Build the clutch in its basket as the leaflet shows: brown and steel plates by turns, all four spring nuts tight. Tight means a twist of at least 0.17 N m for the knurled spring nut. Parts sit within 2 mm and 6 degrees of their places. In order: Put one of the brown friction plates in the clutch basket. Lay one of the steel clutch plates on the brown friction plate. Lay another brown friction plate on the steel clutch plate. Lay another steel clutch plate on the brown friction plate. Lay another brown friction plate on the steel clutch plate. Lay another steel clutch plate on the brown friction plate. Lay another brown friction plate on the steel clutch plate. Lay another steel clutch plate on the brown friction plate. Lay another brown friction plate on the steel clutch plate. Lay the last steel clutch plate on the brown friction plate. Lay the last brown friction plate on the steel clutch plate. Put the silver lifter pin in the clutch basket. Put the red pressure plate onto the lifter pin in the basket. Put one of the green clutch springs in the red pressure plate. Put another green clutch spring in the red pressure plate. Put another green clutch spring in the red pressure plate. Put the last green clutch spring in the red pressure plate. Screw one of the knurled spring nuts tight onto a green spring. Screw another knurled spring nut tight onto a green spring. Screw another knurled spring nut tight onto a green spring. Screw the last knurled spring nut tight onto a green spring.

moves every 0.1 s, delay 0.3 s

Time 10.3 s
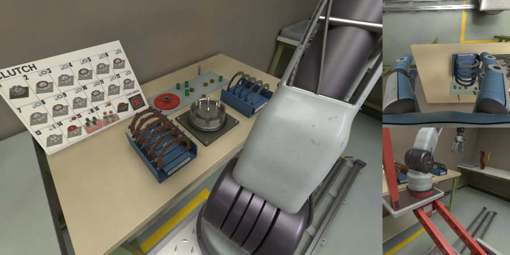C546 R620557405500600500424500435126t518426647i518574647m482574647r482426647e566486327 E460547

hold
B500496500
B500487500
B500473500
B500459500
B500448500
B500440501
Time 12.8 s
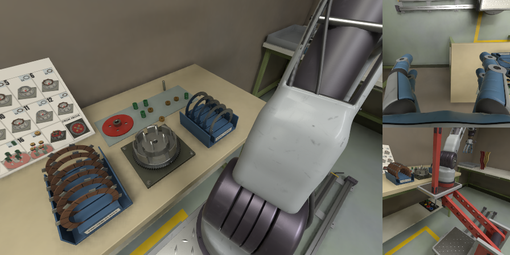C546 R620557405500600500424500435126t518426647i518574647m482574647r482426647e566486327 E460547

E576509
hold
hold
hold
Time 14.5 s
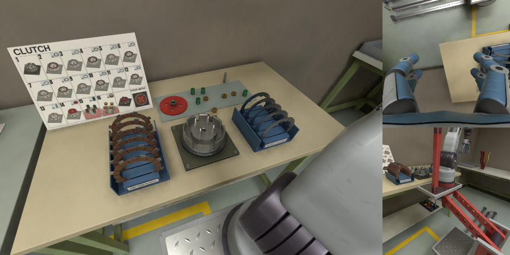C549 R649559346501600500401501486102t518441647i518559647m482559647r482442647e577473289 E481549

R442506488500513500500t500507500i500489500m500489500r500511500
R442506489500513501500t500508500i500489500m500489500r500511500
R441506489500512501500t500508500i500489500m500489500r500511500
R442506490500512501500t500508500i500488500m500488500r500512500
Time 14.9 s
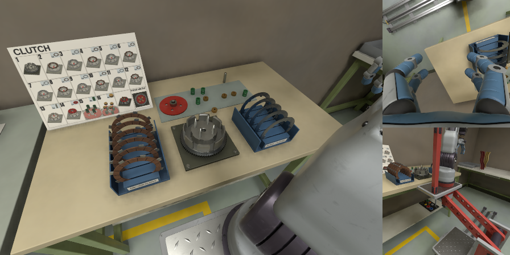C549 R626561341501600501400501503082t518448647i518546647m482546647r482455647e560468279 E481549

R442506489499512501500t500509500i500488500m500488500r500512500
R442506489500513501500t500509500i500488500m500488500r500512500
R442506488500513501500t500510500i500488500m500488500r500512500
R442505486500512501500t500510500i500488500m500488500r500512500
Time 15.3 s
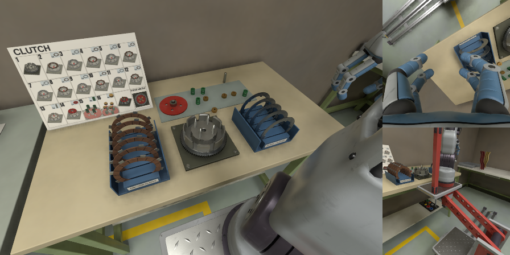C549 R602564336501600500402501521058t518458647i518532647m482532647r482468647e547466268 E481549

R443504486500512501500t500511500i500488500m500488500r500512500
R444503485500512501500t500511499i500494499m500494499r500506499
R445504487500511501500t500511499i500494499m500494499r500506499
R444505487500510501500t500511500i500496500m500496500r500504500
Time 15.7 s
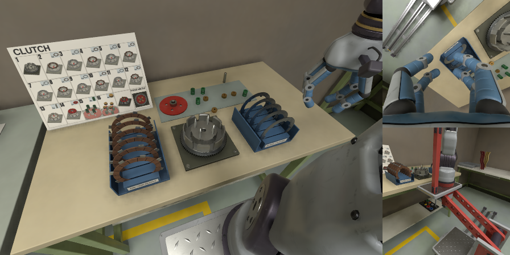C549 R582566331501600500407501536035t518469647i518520647m482520647r482480647e541466257 E481549

R443506487500510501500t500511500i500496500m500496500
R444505486500510501500t500508497i500486495m500486495r500514495
R444505487500510501500t500501500i500499500m500499500r500501500
R443506488500510501500t500501501
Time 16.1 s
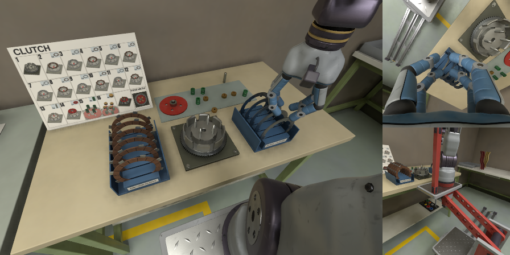C549 R556568325501600500414501551012t518484647i518513647m482513647r482487647e541469239 E481549

R441507489499510502500t500507498i500492497m500491496r500509496
R441507490499510502500t500500501i500503501m500502501r500498501
R441507490500510501500t500502499i500499499m500499499r500501499
R442507489500510501500t500497502i500506502m500505502r500495502
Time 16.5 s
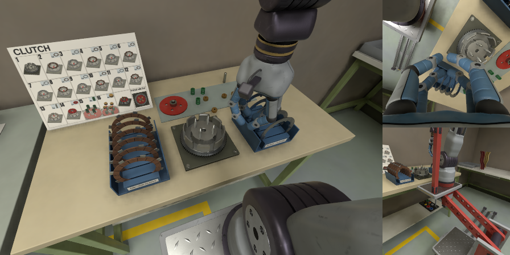C549 R533571320501600500422501563004t518489646i518509646m482509646r482491646e552470235 E481549

R443506487500510502500
R442506487500510502500t500499501r500497501
R441506487500510501500
R441506488499510501500
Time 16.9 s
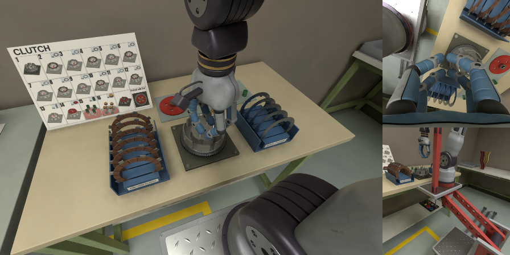C549 R511574314501600500432501574005t518489647i518510646m482510646r482490646e559468246 E481549

R441505489499510501500
R443506490500510502500
R446508491500510502500
R458514492500512501500
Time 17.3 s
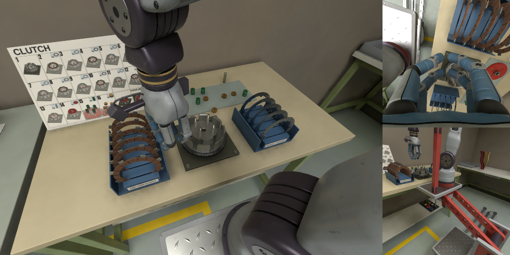C549 R488576309501600500443501582006t518489647i518511646m482511647r482489647e552466260 E481549

R470521495499513501500
R485522498499512501500
R494519501500510501500
R499511501500506501500
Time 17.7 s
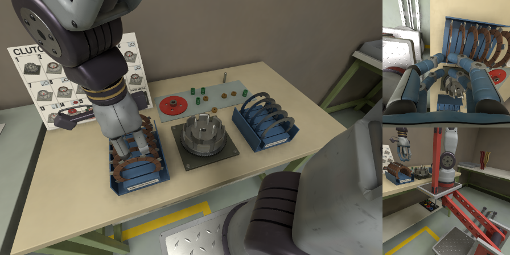C549 R472580305501600501456500590006t518489647i518511646m482511647r482489647e542466267 E481549

R499505501
R500501501500501500500
R500501500
hold
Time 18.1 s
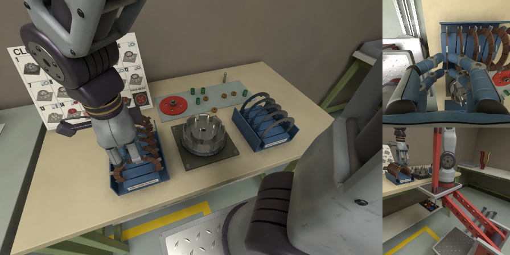C549 R469587305500600500466500594006t518489647i518511646m482511647r482489647e535466270 E481549

hold
hold
R499503500
R499507500
R499512500
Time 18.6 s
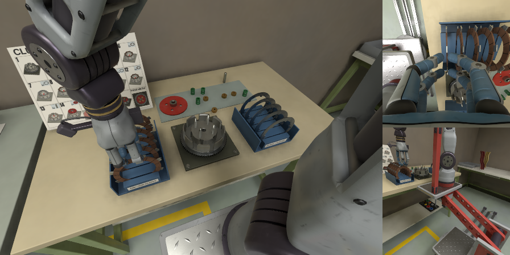C549 R469587305500600500467500594006t518489647i518511646m482511647r482489647e535466270 E481549

R499513499
R499512499
R500510500
hold
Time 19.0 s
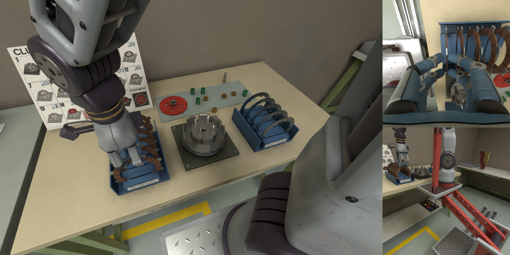C549 R469591305500600500467500594006t518489647i518511646m482511647r482489647e532467272 E481549

hold
hold
Rt500504500i500497500m500496500r500503500
Rt500506500i500495500m500495500r500505500
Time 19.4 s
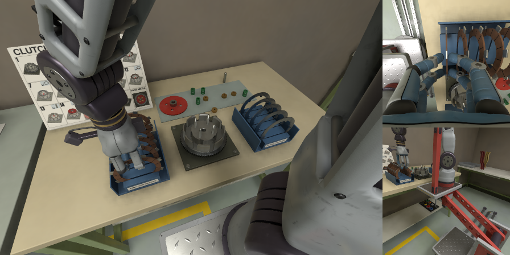C549 R469594305500600500467500594006t518489647i518511646m482511647r482489647e530467273 E481549

Rm500495500
Rt500501500i500495500m500495500r500505500
Rt500508496i500489495m500488495r500510495
Rt500522487i500471482m500470481r500529482
Rt500533477i500458465m500457464r500543465
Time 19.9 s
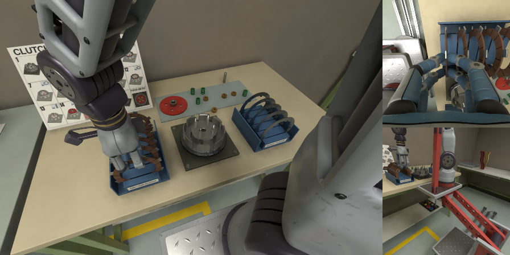C549 R469594305500600500467500594000t518492648i518508647m482508648r482492647e530467273 E481549

Rt500535474i500456461m500455460r500545461
Rt500534475i500456462m500456461r500544462
R500499500i500457463m500456462
R500492500t500533476
R500482500
R499470499498501500500
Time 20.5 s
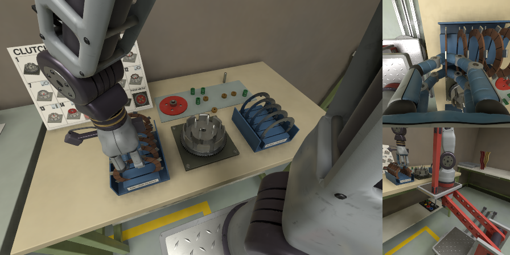C549 R469594305500600500467500594000t518494646i518506646m482506646r482494646e530467273 E481549

R500464500495501500500
R503461505490502499500
R508464511486504498500
R515475521482505497500
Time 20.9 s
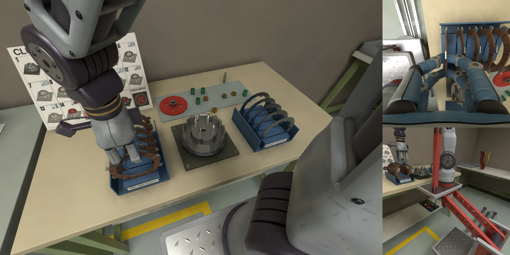C549 R468583305500600497468503595000t518494646i518506646m482506646r482494646e536466270 E481549

R523487528481505497500
R528497534480505497500
R531499535480506497500
R530501536480506496500
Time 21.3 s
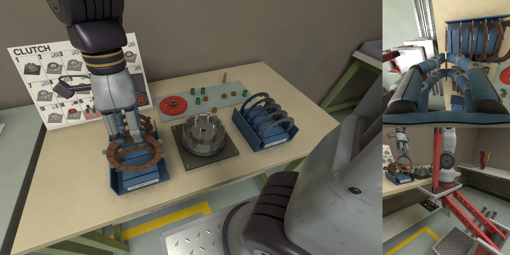C549 R474572312502597475474525593000t518494646i518506646m482506646r482494646e536466273 E481549

R530501535481505496500
R530504535481505497500
R531506536481505497500
R533511538481505497500
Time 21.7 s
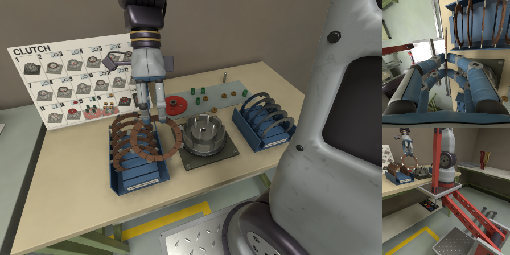C549 R486572325503586449482550584000t518494646i518506646m482506646r482494646e529470289 E481549

R534516539481505497500
R535520540480505497500
R534522540480505497500
R534523538481505497500
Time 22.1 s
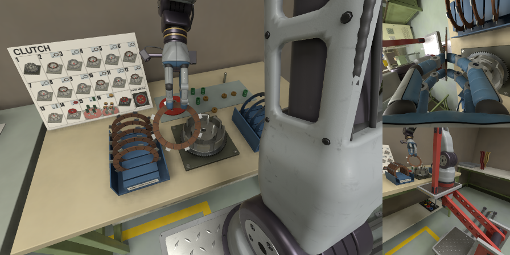C549 R499575340501569428490572569000t518494646i518506646m482506646r482494646e527479312 E481549

R533524534482504497500
R526527526484504497500
R516530518486503498500
R508528508490502498500
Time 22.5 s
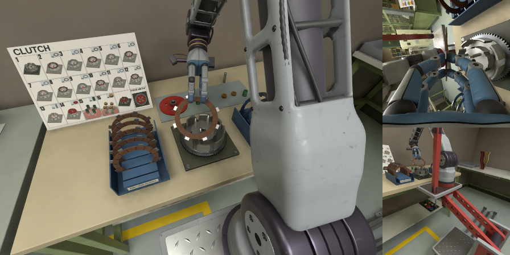C549 R511582353498550414497586551000t518494646i518506646m482506646r482494646e529491332 E481549

R503523503494501499500
R501512499497501499500
R500505500
hold
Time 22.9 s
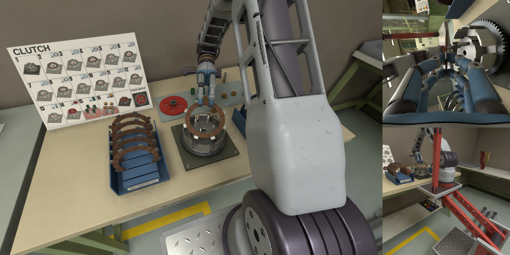C549 R517594360495534406501594534000t518494646i518506646m482506646r482494646e531509350 E481549

hold
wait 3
R499500500
hold
hold
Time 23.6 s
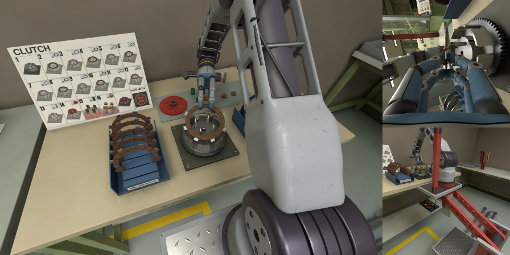C549 R517595360495533406502594533000t518494646i518506646m482506646r482494646e531510350 E481549

hold
R500504500
R500508500
R500512500
R501513500
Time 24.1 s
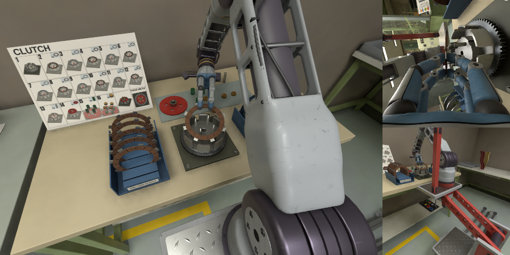C549 R517595360495533406502594533000t518494646i518506646m482506646r482494646e531510350 E481549

R500512500
R500509500t500526483i500464474m500464474r500536474
R500506500t500509495i500486493m500486493r500514493
Rt500499500i500500501m500499500r500501500
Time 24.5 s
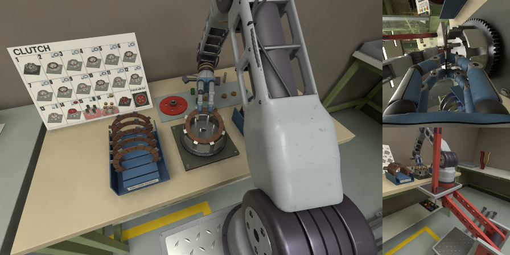C549 R517600360495533406502594533000t518494646i518506646m482506646r482494646e531513352 E481549

Ri500501500m500501500r500499500
hold
Rt500500499i500500499m500500499r500500499
Rt500499499i500501499m500501499r500499499
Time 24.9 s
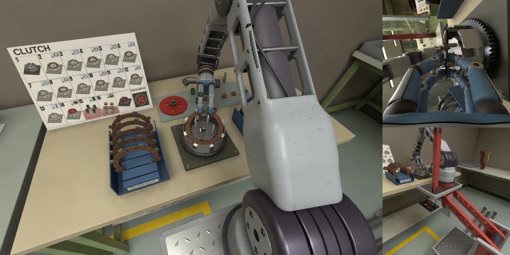C549 R517602360495533406502594533000t518492646i518508647m482508647r482492647e531514353 E481549

Ri500501499
Rt500499499
R500498504502500500500t500499500
R500497508504500500500t500500501
R500495512506500500500
R501495514506500500500t500501500
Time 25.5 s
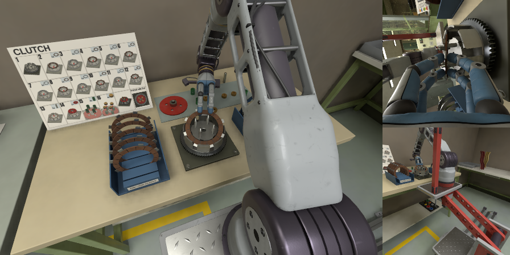C549 R517602360495533406502594533003t518490645i518509645m482509646r482490646e531514353 E481549

R501493513505500500500
R501494511503500500500m500501500
R500495507t500499501i500501501r500499501
Rt500498501m500502501
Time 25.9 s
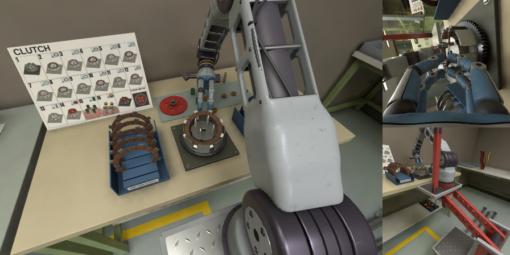C549 R517600365495541409502591541003t518491646i518510645m482509646r482490646e532512352 E481549

R500500501
Rr500499500
Rt500499500i500501500
hold
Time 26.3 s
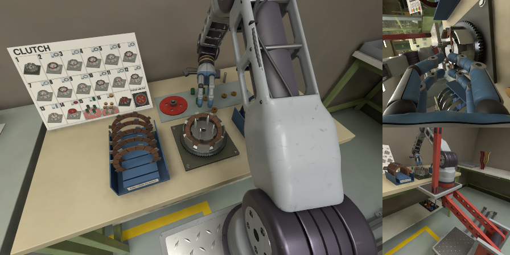C549 R517599367495542409502591542005t518490647i518511646m482511646r482489646e532512352 E481549

hold
R500495498504499500500t500497500i500503500m500503500r500497500
R500491496508498501500t500493500i500507500m500507500r500493500
R499487493513496502500t500490500i500510500m500510500r500490500
R499489492516495502500t500489500i500511500m500512500r500488500
R499488490518495502500t500489500i500512500m500512500r500488500
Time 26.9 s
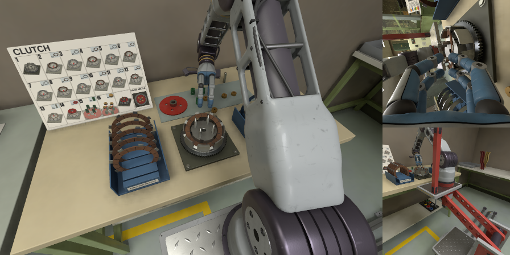C549 R518598367496545411501589545009t518487647i518513646m482512647r482488646e532511351 E481549

R499490489518495502500t500489500i500512500m500512500r500488500
R499493486518494503500t500489500i500512500m500512500r500488500
R499496484518494502500t500489500i500512500m500512500r500488500
R500498482518494502500t500489500i500512500m500512500r500488500
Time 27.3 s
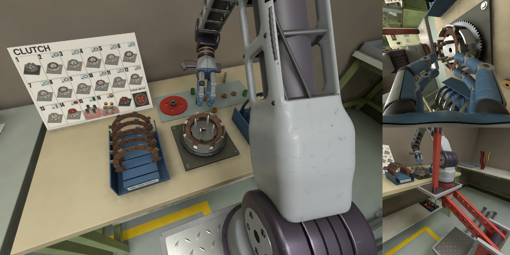C549 R517594364499563422495578563035t518474647i518525646m482525647r482475646e531498340 E481549

R500499481518495502500t500488500i500512500m500512500r500488500
R500499481518494503500t500488500i500512500m500512500r500488500
R500499482518494503500t500491500i500510500m500510500r500490500
R500499482518495502500
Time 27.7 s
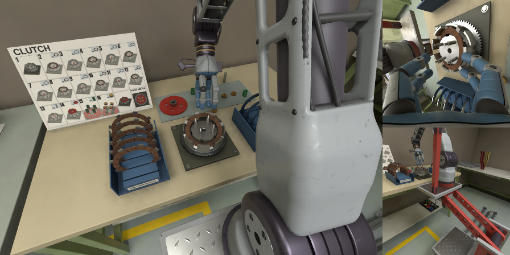C549 R517593357503580440487559579063t518460647i518539646m482539647r482461646e532485325 E481549

R500499482518495502500
R500498482518494502500t500499500
R499499482518494503500
R499503483518495503500
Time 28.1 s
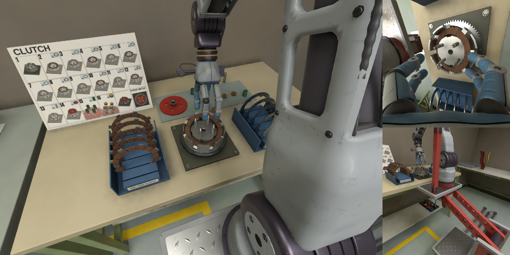C549 R517593351503593463479537590084t518450647i518550647m482550647r482450647e534475307 E481549

R500508486517495502500
R500512491514496502500
R500514496510497502500
R500511499506498501500
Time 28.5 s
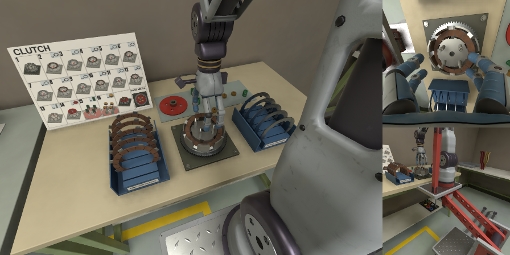C549 R517595344501599490470510595086t518449647i518551647m482551647r482449646e538468285 E481549

hold
hold
hold
hold
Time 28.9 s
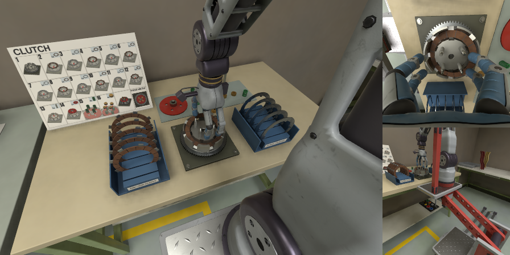C549 R517599343500600500466500594086t518449647i518551647m482551647r482449646e539467282 E481549

R500501501
R500504501
R500506501
R501507500
R500506500
R500506500
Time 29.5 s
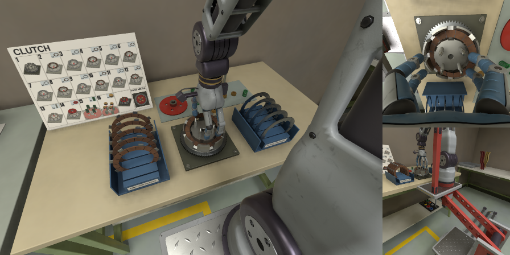C549 R517600343500600500467500594086t518449647i518551647m482551647r482449646e538468284 E481549

R500506500
R500506499
R500505499
R499505500
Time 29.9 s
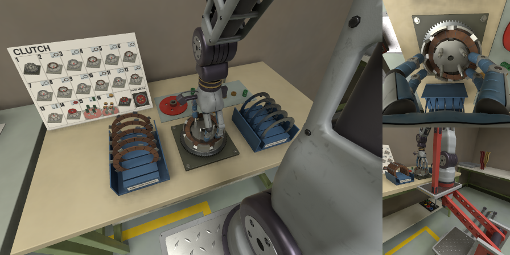C549 R517602344500600500467500594086t518449647i518551647m482551647r482449646e538468286 E481549

R500504501
R499504501
R500503501
R499502502
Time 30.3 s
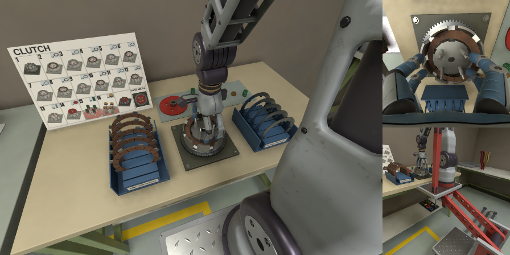C549 R517604343500600500467500594086t518449647i518551647m482551647r482449646e537468288 E481549

hold
R500501501
R500501500
hold
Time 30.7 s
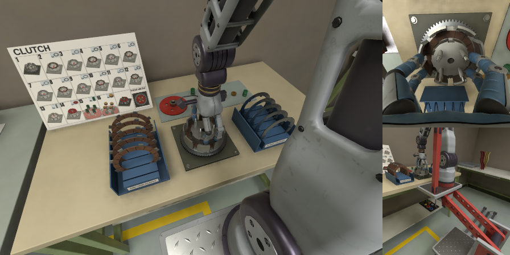C549 R517605344500600500467500594086t518449647i518551647m482551647r482449646e537469289 E481549

hold
hold
hold
R500500501
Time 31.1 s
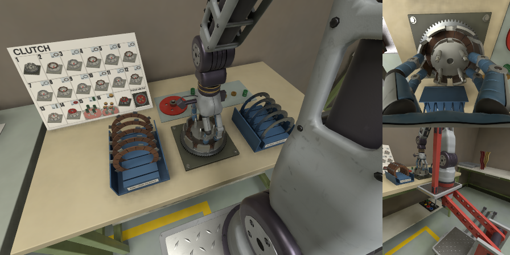C549 R517606344500600500467500594086t518449647i518551647m482551647r482449646e537469289 E481549

hold
hold
hold
R500500501
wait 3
R500491500
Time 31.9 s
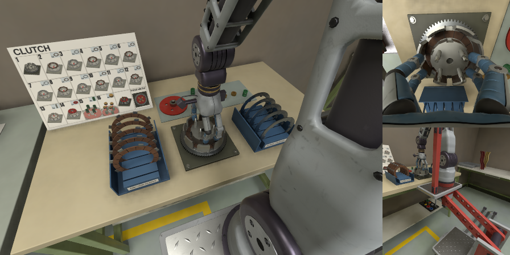C549 R517606345500600500467500594086t518449647i518551647m482551647r482449646e536469289 E481549

R500481500501500499500t500502500i500498500m500499500r500502500
R500468500t500506500i500495500m500495500r500506500
R501460500501500497500t500509500i500491500m500492500r500509500
R509458500501500496500t500511500i500489500m500489500r500511500
R519465499502500494500i500488500m500489500r500511500
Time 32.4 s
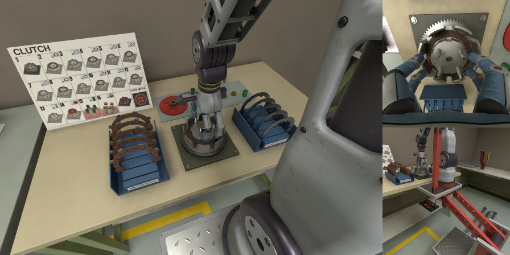C549 R517602345500600500467500594085t518449647i518551647m482551647r482449646e538468286 E481549

R535477499502500494500t500505500i500488500m500488500r500512500
R548488499501500495500t500505500i500488500m500488500r500512500
R556496499501500496500t500508500i500488500m500488500r500512500
R558498499501500496500t500510500i500488500m500488500r500512500
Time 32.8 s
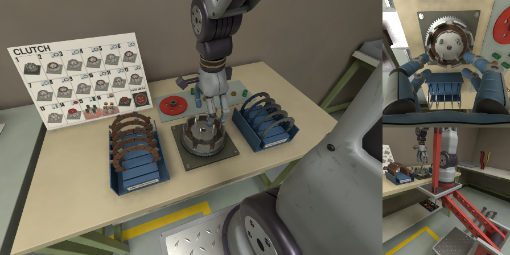C549 R521587344505600502467500594063t518461647i518540647m482540647r482460646e542466273 E481549

R559497498501500495500t500511500i500488500m500488500r500512500
R560496497501500495500t500511500i500488500m500488500r500512500
R560496496501500495500t500511500i500489500m500488500r500511500
R557499497501500495500t500511500i500495500m500494500r500505500
